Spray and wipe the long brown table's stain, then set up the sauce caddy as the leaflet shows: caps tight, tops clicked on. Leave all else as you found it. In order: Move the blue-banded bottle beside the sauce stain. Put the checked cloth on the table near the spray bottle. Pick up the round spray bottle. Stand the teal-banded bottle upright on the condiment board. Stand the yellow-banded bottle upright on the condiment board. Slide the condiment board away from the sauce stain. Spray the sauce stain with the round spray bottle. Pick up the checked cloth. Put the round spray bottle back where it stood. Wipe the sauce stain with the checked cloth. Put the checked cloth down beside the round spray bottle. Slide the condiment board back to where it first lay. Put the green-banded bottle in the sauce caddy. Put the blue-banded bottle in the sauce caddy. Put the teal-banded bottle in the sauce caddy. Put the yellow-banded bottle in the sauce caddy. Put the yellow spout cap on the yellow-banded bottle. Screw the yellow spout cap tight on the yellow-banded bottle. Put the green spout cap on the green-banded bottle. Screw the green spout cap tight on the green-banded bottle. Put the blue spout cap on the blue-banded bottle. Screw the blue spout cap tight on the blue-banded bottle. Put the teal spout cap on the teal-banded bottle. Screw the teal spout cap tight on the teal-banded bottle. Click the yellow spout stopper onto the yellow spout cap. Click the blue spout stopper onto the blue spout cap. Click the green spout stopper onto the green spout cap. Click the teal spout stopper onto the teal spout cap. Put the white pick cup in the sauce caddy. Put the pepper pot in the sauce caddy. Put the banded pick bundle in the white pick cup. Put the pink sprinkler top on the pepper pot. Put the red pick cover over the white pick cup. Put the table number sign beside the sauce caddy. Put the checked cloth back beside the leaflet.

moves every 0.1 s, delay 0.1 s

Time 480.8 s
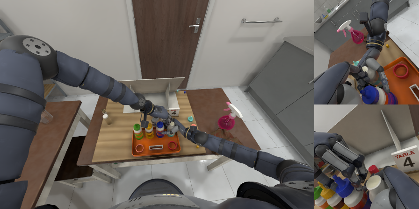C550 R507653335407535494493500600034t515515624i521565626m504564626r487558622l473560609e611607268 L504639333500600499402500478047t515484624i523422626m506423625r490460566l479461559e431531313

L499500501501480501500
L498501500500481501500e511494499
L499500500500482500500
L499500500500483500500e509497499
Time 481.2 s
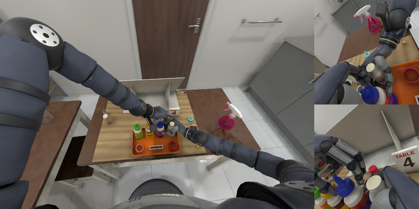C550 R507653335407536494493500600034t515515624i521565626m504564626r487558622l473560609e611607268 L504639334500600500414500449047t515484624i523422626m506423625r490460566l479461559e439525312

L500500500500483500500e506500500
L501499500500474500500e503506502
L500500500500458500500e498518506
L498500499500448500500e493536509
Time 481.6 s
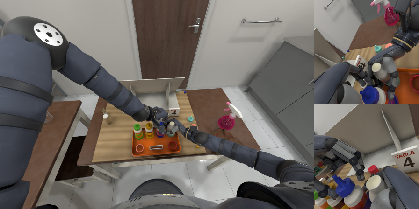C550 R507653335407536494493500600034t515515624i521565626m504564626r487558622l473560609e611607268 L504639334501600500433501425047t515485624i523422626m506423625r490460566l479461559e441526313

L498501498500444500500e490554511
L498501499500443501500e494568509
L498501500499443501500e507566504
Re501502501 L499501499500443500500e515566498
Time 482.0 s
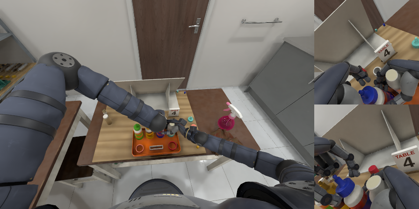C550 R508653335407536494493500600034t515515624i521565626m504564626r487558622l473560609e611607268 L504640334501600500507500400047t515484624i523422626m506423625r490460566l479461559e438547316

L501500499501443500500e518571491
L499500499500455501500e515558488
Rt501531493 L497502499500478501500
L498500501501494500500
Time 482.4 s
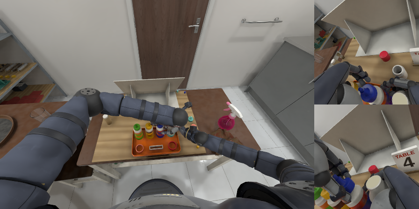C550 R507652335407535494493500600034t515515624i520565626m504564626r487558622l473559609e611607268 L503639333500600499574499433047t515484624i523422626m506423625r490460566l479461559e444573314

hold
Lt500495500i500505500m500504501e500506498
hold
Lt500495500i500506500m500505500
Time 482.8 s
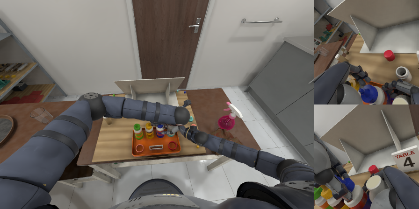C550 R507653335407535494493500600034t515515624i520565626m504564626r487558622l473559609e611607268 L503639333500600500578500437045t515484624i523423626m506423625r490460566l479461559e445576313

Lt500496500i500506500m500506500e499504499
Lt500496500i500506500m500506500
Lt500496500i500506500m500505500
Lt500501500i500506500m500506500
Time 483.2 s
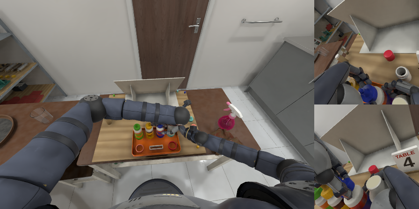C550 R507652335407535494493500600034t515515624i520565626m504564626r487558622l473559609e611607268 L503639333500600500578500437032t515478625i523431626m506431626r490460566l479461559e445577313

Lt500494499i500503499m500503499
Lt501482496i499507498m500507497r500500498l500500498
Lt502471491i499511496m500511495r500500497
Lt502470490i498513495m500513494l500500497
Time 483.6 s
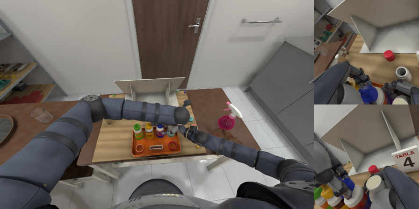C550 R507652335407535494493500600034t515515624i520565626m504563626r487558622l473559609e611607268 L503639333500600500578500437029t515478625i523434626m506433626r490460565l479461559e444577313

Lt502470490i498515495m499515494r500500497e500505498
Lr500500497l501499498
Lr500500497l501499498
Lr500500497l500499498
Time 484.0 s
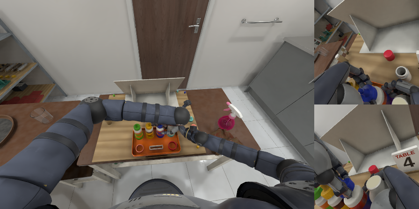C550 R507653335407535494493500600034t515515624i520565626m504563626r487558622l473559609e611607268 L503639333500600500578500437027t515476624i524434625m506433625r490460562l479460556e444579312

hold
Lr500499497l500500498
L500500500500512500500
L500500501500534500500l500499498
L500500501500550500500r499499499
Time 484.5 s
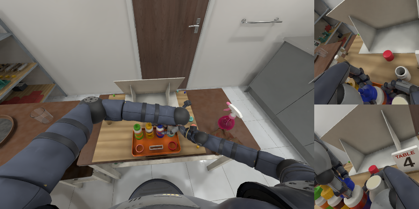C550 R507653335407535494493500600034t515515624i520565626m504563626r487558622l473559609e611607268 L503639333500600500573500432027t515476624i524434625m505433625r490459558l479459553e443578312

Ri500481494l499499500 L499500501500556499500e458471504
L500500501500557499500
L500500500500557500500r500499499e457472497
L500500500500557500500
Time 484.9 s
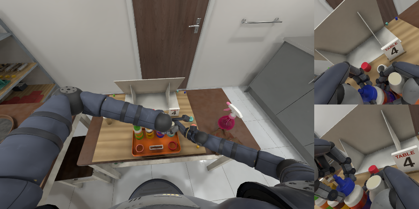C550 R508653335407535494494500600034t515515624i521566626m504564626r487558622l472559609e611607268 L504639334500600500515500401027t515476624i523435625m505433625r490458557l478458551e427568314

L500500500500557499500e468469494
L500501500499553499500
L500501500499547499500
L501501500499542499500e521452505
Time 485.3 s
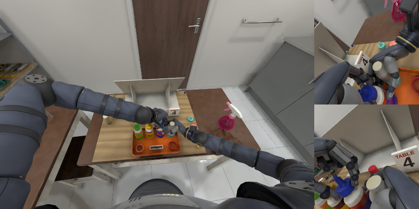C550 R508653335407536494494500600034t515515624i521566626m504564626r487558622l472559609e612607268 L504639333499600500430499428027t516476624i523435625m505434625r490457556l478458551e415555312

L501500501500531499500
L501500502500517499500
L500500502500509499500t501470490i498514496m500513495
L500500501500507500500
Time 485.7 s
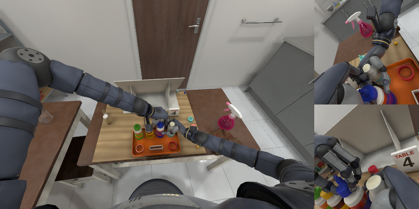C550 R508653335407535494494500600034t515515624i521566626m504564626r487558622l472559609e611607268 L504640333500600500406500466027t516477625i523435625m505434625r490457556l478458551e424538313

L500500501500507500500
L501500502500507500500e530480498
Rl501499500 L502499502500507500500e519491499
L501499502500507500500e506499500
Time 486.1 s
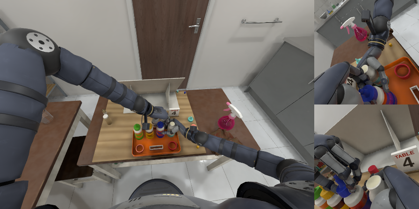C550 R508653335407536494494500600034t515516624i521566626m504564626r487558622l472559609e611607268 L504640333500600500403500477027t516477625i523435625m505434625r490457556l478458551e434529313

L500500502500507500500
L500500501500507500500e504502501
L501500501500507500500
L501500502500507500500t500470490e502503501
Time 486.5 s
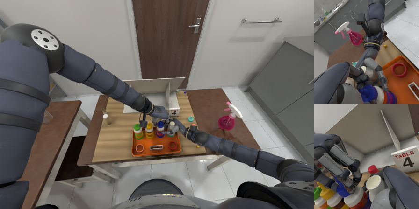C550 R508653335407536494494500600034t515516624i521566626m504564626r487557622l473559609e612607268 L504639333500600500401500488027t516476625i523435625m505434625r490457556l478458551e437528313

L500500502500507500500
L500500501500507500500
L501500501500507500500
L502500501500512500500e503504501
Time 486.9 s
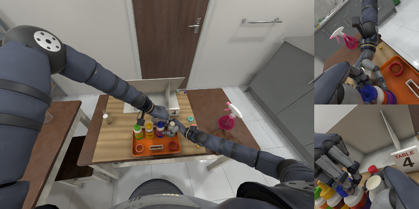C550 R508653335407536494494500600034t515516624i521566626m504564626r487557622l473559609e612607268 L504639333500600500400500498027t516476624i523435625m505434625r490457556l478458551e437529313

L502500501501529500500e504514504
L502500500500547499500e505526506
L502500500500555500500e507539508
L501500501500551501500t499479494i499510497m501509497e509541506
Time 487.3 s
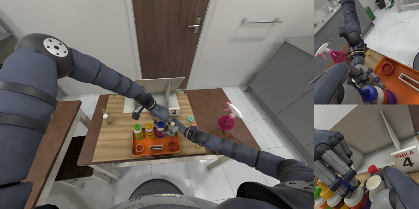C550 R508653335407536494494500600034t514516624i521566626m504564626r487558622l473559609e612607268 L504639333501600500408501539027t516477625i523435625m505434625r490457556l478458551e439534315

L500500501500531501500t499494499i500503499m500503499
L501499501500511500500t500501500i500499500m500499500e503512501
Lt500502500i499498500m499498500
Lt500503500i499497500m500497500
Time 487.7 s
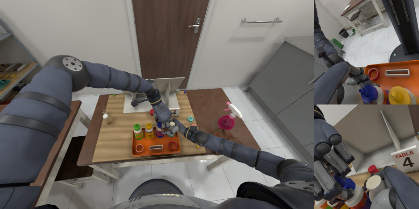C550 R508652335407535494494500600034t514516624i521566626m504564626r487558622l473559609e611607268 L504639333500600500437500577030t517478625i524434625m506433625r490457556l478458551e440545317

Rt503530492i499480493r500498499l500498499 Lt499503500i500495500m500496500r500500501
L501500500t499508500i500489500m500491500r500502503l500500503
Lt499505500i500491500r500502506l501502505
Lt499502500i500495500m501495500r500501504l500501503
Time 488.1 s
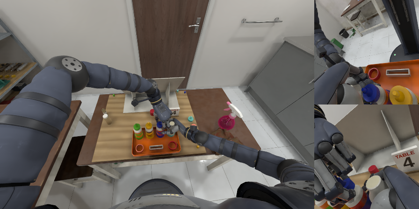C550 R507652335407535494493500600034t515516624i522565626m504564626r487558622l472558609e612607268 L504639333500600500436500577040t516483625i523427626m506428625r490458557l478458552e440545316

Ll501502503
L500500500500495500500r500500502l501502503
L500500500500475500500
L499500501500454500500r500500502l500500502
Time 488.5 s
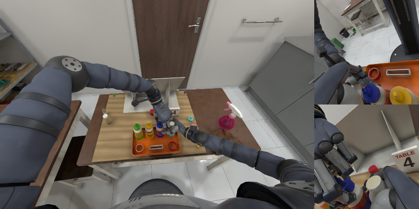C550 R507652335407535494493500600034t515516624i522565626m504564626r487558622l472558608e611607268 L504639333500600500434500575048t515485625i523422626m506423625r490459562l479461557e440545316

L498500501500445500500r500500502
L498499501500443499500r500500502
L500499501500443499500r500500502l500500501
L500499500500443500500
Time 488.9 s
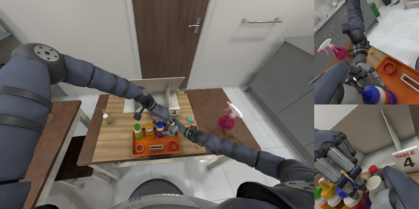C550 R508652335407536494493500600034t515516624i522565626m504564626r487558622l472558608e612607268 L505639333500600499401500511048t515485625i523422626m507423625r490460565l479461559e431536314

L500500500500444500500e528474496
L499500501501444500500t500499500e520492500
L498500501501443500500e507512504
L497501499500443501500t500498499e496534508
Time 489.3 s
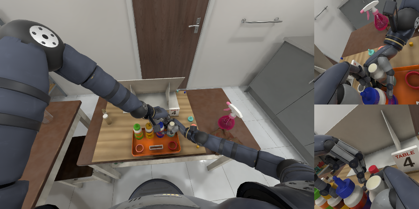C550 R507653335407535494493500600034t514516624i522565626m504564626r487558622l473558608e611607268 L505639334501600500425501434049t515486625i523422626m507423625r490460566l478461560e438527313

L497501499500444501500t500498499e490555510
Rt504530493m501490496l500500501 L498501499499444501500e494569508
L498501499499443501500e505571503
L498501498499443501500
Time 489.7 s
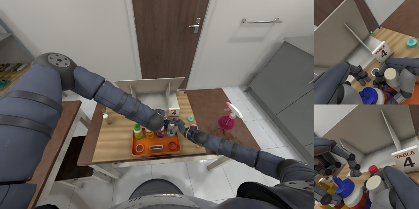C550 R508653335407535494493500600034t515516624i522565626m504564626r487558622l472558609e611607268 L504639334501600500498500400046t515484624i523422626m507423625r490460566l478461560e435547316

L500501498500443501500e526556494
L501501498500449501500e523562488
L499502498500469501500
L499501499500488500500
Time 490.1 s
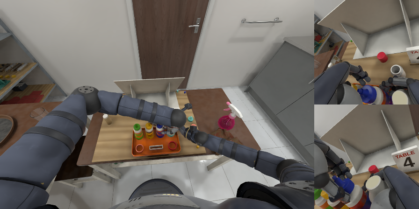C550 R507652335407535494493500600034t515516624i522565626m505564626r487558622l472559610e611607268 L503639334500600500571500430046t515484624i523422626m507423625r490460566l478461560e443572314

hold
L501500500500500500500t500496501i500505500m500505500
Le499506498
Rl502499499 Lt500496500i500505500m500505500
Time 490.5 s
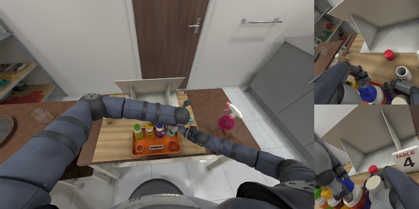C550 R507653335407536494493500600034t515516624i522565626m505564626r487558622l472559610e611607268 L503639333500600500578500438045t515483624i523423626m507424625r490460566l478461560e445576313

Lt500495500i500506500m500505500
Lt500495500i500506500m500505500
Lt500496500i500506500m500501500
Lt500498500i500506500m500499500
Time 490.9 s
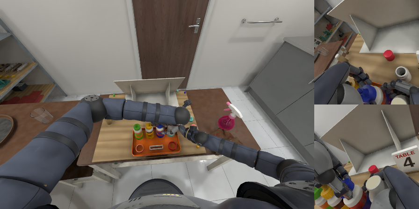C550 R507653335407536494493500600034t515515624i522565626m505564626r487558622l474558609e611607268 L503639334500600500578500437032t515477625i523431626m507429626r490460566l478461560e445577313

Li500501500m500502500
Rl499500500 Lt501488497i499506498m499508498r500500499l501500499
Lt502478493i499510496m499512496r500500497l501500497
Lt502479494e499503499
Lt502479494i499511497m500511496r500500497l501500497e498506498
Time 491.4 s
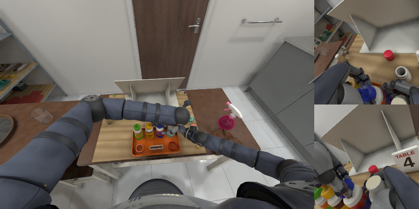C550 R507653335407535494493500600034t515515624i522565626m505564626r487558622l473559609e611607268 L503639333500600500578500437027t515475624i524434625m506430626r490460564l479461558e445577312

Lt502479494r500500497l501499497
Lt502478494m500512496
Li498511497r500500497l500500498
Lt502477493l500500498
Li498512497r500499497l500500498
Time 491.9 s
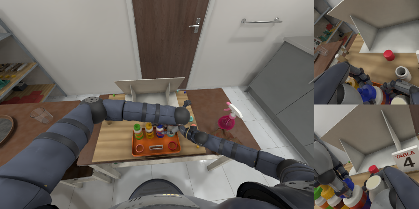C550 R507652335407535494493500600034t515515624i522565626m505564626r487558622l473559609e611607268 L503639333500600500578500437027t515475624i524434625m507430626r490460560l479461554e445579312

Lt501483496i499509498m500509497r500500499
Lt500495499i500502499m500503499r500500501l500500501
L499500499t500501500i500499500m500499500
L497500499t500502500i500498500m500498500
L495500498t500503500i500497500m500497500
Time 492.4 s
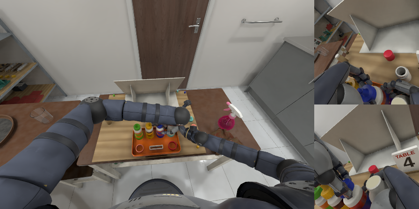C550 R507652335407535494493500600034t515515624i522565626m505564626r487558622l473559609e611607268 L503639333500600500578500437030t515476624i524433626m507429626r490460559l479460554e445579312

Lt500504500i500495500m500496500
Lt500506500i500492500m500495500r500500502l500500502
Lt500501500i499497500m499500500r500501505l500501504
Lt500494500i499506500m500506500r500500506l500500505
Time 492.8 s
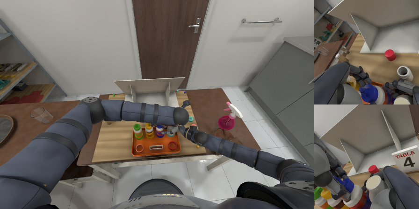C550 R507652335407536494493500600034t515515624i522565626m505564626r487558622l473559609e611607268 L502639333500600500578500437041t515482624i524426626m507424626r490460561l479461555e444579312

Lt500493500i500506500m500506500
Lt500494500i500506500m500506500
Lt500501500i500501500m500506500
Lt500501500m500506500
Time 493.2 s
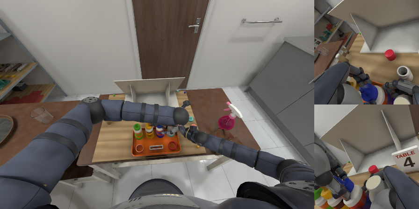C550 R507652335407535494493500600034t516515624i522565626m505564626r487558622l473559609e611607268 L502639333500600500578500437031t515477625i524431626m506431626r490460566l478461559e444579312

Lt500493499i500504499m500503499
Lt501481496i499509498m499506497r500500498l501500498
Lt502480495i499509498r500500497
Ri498480492l500499500 L500500500500513500500t502479494i499510497m500508496l501500497e492488504
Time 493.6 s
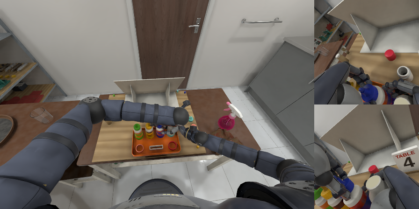C550 R507652335407535494493500600034t515515624i522565626m505564626r487558622l473559609e611607268 L502639333500600500578500437028t515476625i524433626m506433626r490460565l479460558e444579312

L499500501500533500500t502479494i498511497m500509496r500500497e480476507
L499500501500546500500r500500497l500500498
L499500501500549499500t502477493i498512496m500510496l500500498
L499500501500550499500t502474492i498513496m500511496r499500497l500500498
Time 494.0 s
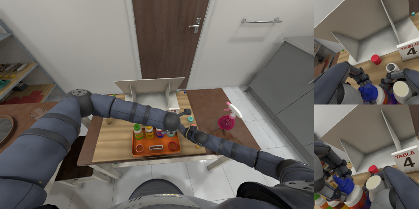C550 R507653335407535494494500600034t516515624i521565626m505563626r487557622l473558609e611607268 L502640333500600500539500408028t515476624i524433625m506433625r491460561l479460555e436572314

L500500500500551500500t502472491i498515496m500512496l500499498
L500500500500551500500t502471490m500512495r500499497l500499498e462476495
L500500500500550499500l500499498
L500500500499550499500r500499498l500499498e476471495
